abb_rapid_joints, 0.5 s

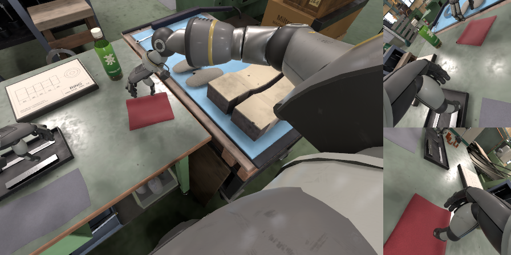R joints 74 46 -75 85 88 -48 -30, 642 -163 846, 0 0 -100, 50 86 0, 46, tips 13 10 104, 18 69 105, 3 69 105, -10 69 102, -22 68 94. L joints 61 50 -57 105 62 -56 3, 595 153 877, 0 0 -100, -72 69 0, 46, tips 13 -10 104, 18 -68 105, 3 -69 105, -10 -69 102, -23 -71 92. Torso joints 223. Camera 189 -41 1308, 44 -32 -84, -59 -81 0
T_ROB_R: MoveAbsJ [74.4,46.0,-74.7,84.8,87.8,-47.7,-30.2], vmax, fine, tool0;
T_ROB_R: g_MoveTo 46.0;
T_ROB_R: Set_thumb [12.9,10.1,104.1];
T_ROB_R: Set_index [17.5,68.6,105.4];
T_ROB_R: Set_middle [3.3,68.8,105.1];
T_ROB_R: Set_ring [-10.3,69.4,102.4];
T_ROB_R: Set_little [-22.4,67.9,93.5];
T_ROB_L: MoveAbsJ [60.5,50.1,-57.4,105.4,61.6,-56.4,3.3], vmax, fine, tool0;
T_ROB_L: g_MoveTo 45.9;
T_ROB_L: Set_thumb [12.8,-9.9,104.3];
T_ROB_L: Set_index [17.6,-68.3,105.3];
T_ROB_L: Set_middle [3.5,-68.6,105.0];
T_ROB_L: Set_ring [-10.4,-69.4,102.2];
T_ROB_L: Set_little [-23.2,-71.2,91.8];
Set_torso [222.5];

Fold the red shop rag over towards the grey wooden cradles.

T_ROB_R: MoveAbsJ [72.8,36.2,-76.6,76.2,92.6,-48.8,-44.6], vmax, fine, tool0;
T_ROB_R: g_MoveTo 46.5;
T_ROB_R: Set_thumb [13.0,9.7,104.1];
T_ROB_R: Set_index [17.5,68.9,105.4];
T_ROB_R: Set_middle [3.3,69.4,105.3];
T_ROB_R: Set_ring [-10.4,69.5,102.3];
T_ROB_R: Set_little [-23.3,70.2,92.2];
T_ROB_L: MoveAbsJ [61.2,43.1,-59.4,101.3,56.8,-56.6,4.9], vmax, fine, tool0;
T_ROB_L: g_MoveTo 46.1;
T_ROB_L: Set_thumb [12.3,-9.6,103.9];
T_ROB_L: Set_index [17.6,-68.1,105.3];
T_ROB_L: Set_middle [3.4,-68.9,104.7];
T_ROB_L: Set_little [-23.3,-71.0,91.8];
